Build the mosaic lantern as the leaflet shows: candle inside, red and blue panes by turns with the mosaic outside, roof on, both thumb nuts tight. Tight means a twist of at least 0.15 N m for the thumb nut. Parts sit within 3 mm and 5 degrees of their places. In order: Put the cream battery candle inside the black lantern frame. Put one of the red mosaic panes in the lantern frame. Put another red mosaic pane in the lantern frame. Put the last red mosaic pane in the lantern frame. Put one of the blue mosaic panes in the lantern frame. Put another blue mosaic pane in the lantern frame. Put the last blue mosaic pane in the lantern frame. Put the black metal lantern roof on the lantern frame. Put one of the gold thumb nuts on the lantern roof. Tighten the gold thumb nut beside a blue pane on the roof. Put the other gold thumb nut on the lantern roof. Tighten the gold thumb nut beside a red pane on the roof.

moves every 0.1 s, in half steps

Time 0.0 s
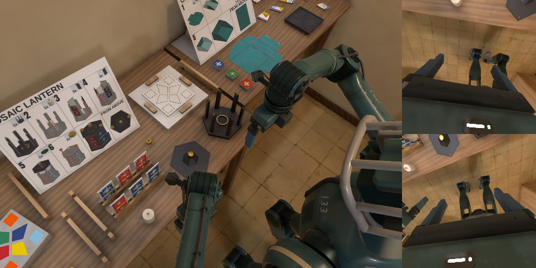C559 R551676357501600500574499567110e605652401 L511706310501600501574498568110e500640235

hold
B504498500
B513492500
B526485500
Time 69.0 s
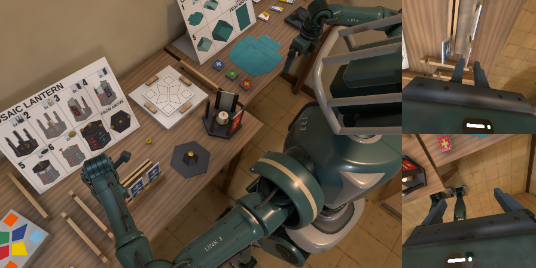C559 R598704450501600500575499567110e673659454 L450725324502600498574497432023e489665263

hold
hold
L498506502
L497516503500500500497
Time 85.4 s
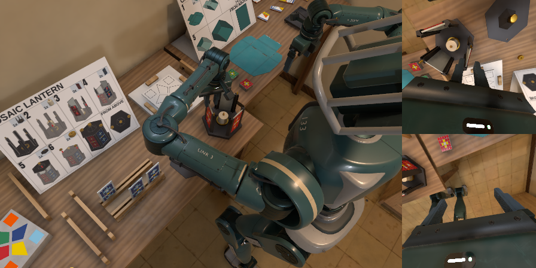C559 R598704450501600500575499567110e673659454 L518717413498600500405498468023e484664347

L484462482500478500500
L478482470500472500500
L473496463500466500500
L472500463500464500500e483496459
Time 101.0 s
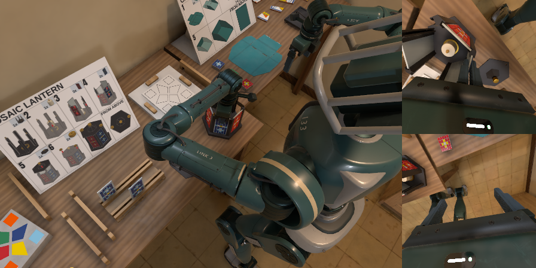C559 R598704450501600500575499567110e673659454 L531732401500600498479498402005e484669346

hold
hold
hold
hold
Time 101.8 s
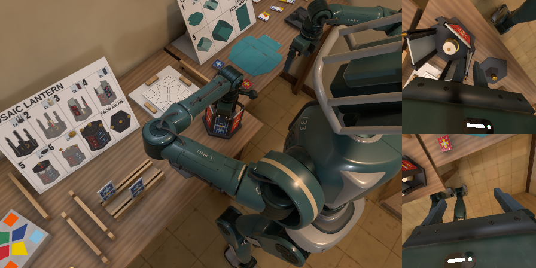C559 R598704450501600500575499567110e673659454 L531726401500600498479498402020e483667346

Re498500500 L494422499500498500500e497454495
L475434484500492500500
L456456467500486500500
L440478456500482500500
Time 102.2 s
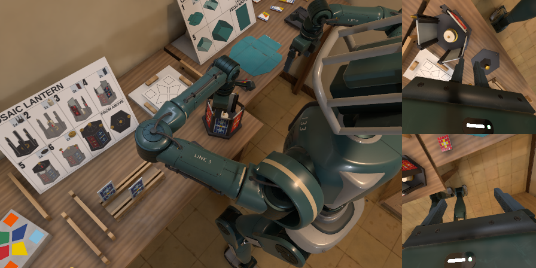C559 R598704450501600500574499567110e673659454 L524713396500600499486499401023e480660340

L428490447500478500500
L425500444498476500500
L425504444498476500500
L424504446500476500500
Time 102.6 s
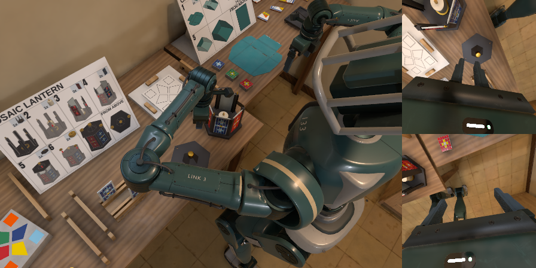C559 R598704450501600500575499567110e673659454 L507713384501600498505498400023e475661321

L426502446500476502500e494496419
L426500446500476502500
L427498444500476500500
L425498442498474500500
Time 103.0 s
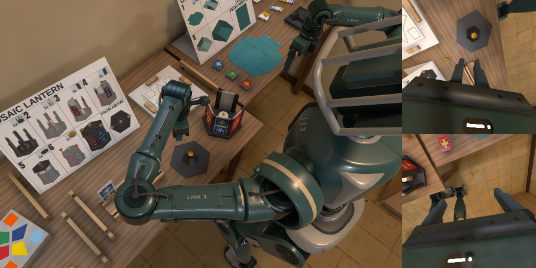C559 R598704450501600500575499567110e673659454 L491713372501600499523499403023e474661303

L427498442498474500500
L425500444500476500500
L420502445500476502500
L420502445500476502500
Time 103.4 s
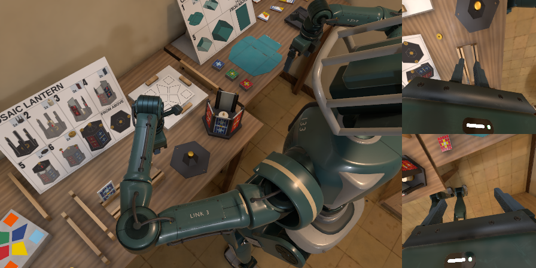C559 R598704450501600500575499567110e673659454 L474713360501600499542498409023e476662289

L422500445500476500500e516494456
L421500443500476500500
L421502443500476502500
L423506443498476502500
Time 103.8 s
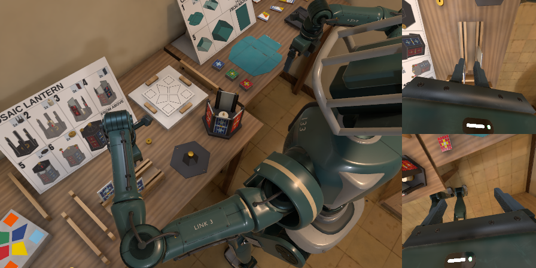C559 R598704450501600500575499567110e673659454 L457714347501600499558498418023e480662279

L424504446500476500500
L430504449500476500500
L435508452500478500500
L449526464500482502500
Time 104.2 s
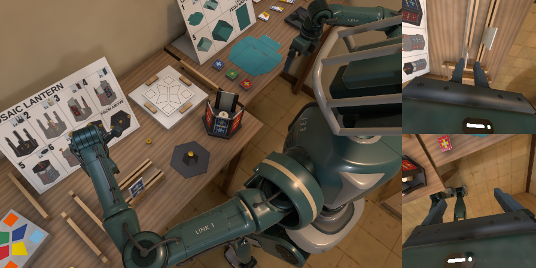C559 R598704450501600500575499567110e673659454 L442715337502600499571498430023e481663276

L466542476500488502500
L485546486
L495538495
L500520500
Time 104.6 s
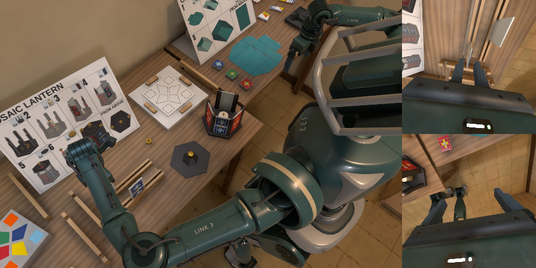C559 R598704450501600500575499567110e673659454 L439724335502600499574498432023e481665276

hold
L500500500
hold
L500502500
L502508500
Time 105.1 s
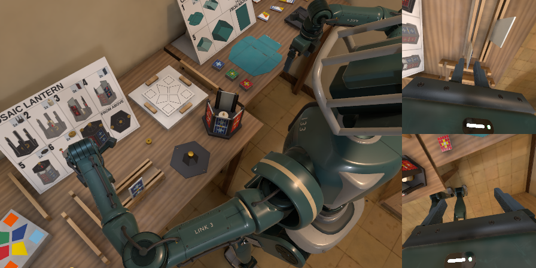C559 R598704450501600500575499567110e673659454 L439725335501600499574498432023e481665276

L502516498500500500497
L503528497
L501536496
L501532496
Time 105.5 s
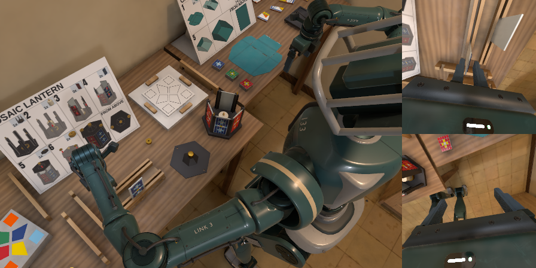C559 R598704450501600500574499567110e673659454 L439731334502600499574498432020e481666276

L498522500
L498512500
hold
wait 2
L500498500500500500480
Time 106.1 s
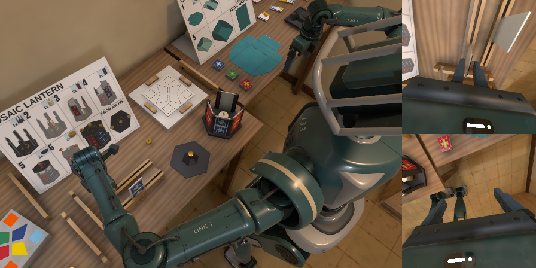C559 R598704450501600500575499567110e673659454 L439733334501600499574498432020e481667276

hold
L500500500
hold
hold
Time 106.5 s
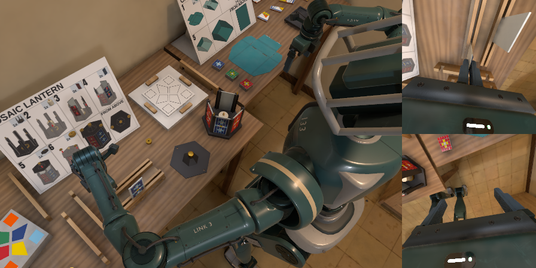C559 R598704450501600500575499567110e673659454 L439733334501600499574499432005e481667276

hold
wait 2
L502486500
L502466500
L502440500
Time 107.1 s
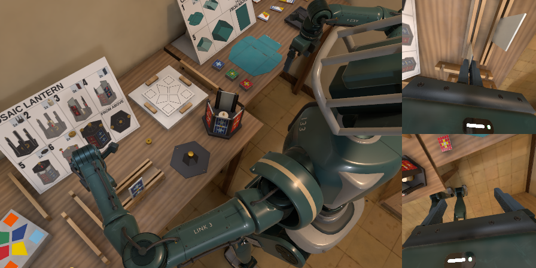C559 R598704450501600500575499567110e673659454 L439730334501600499574499432005e481666275

L502424500e501480496
Re500500500 L502416500
L503418503
L505424507500498500500
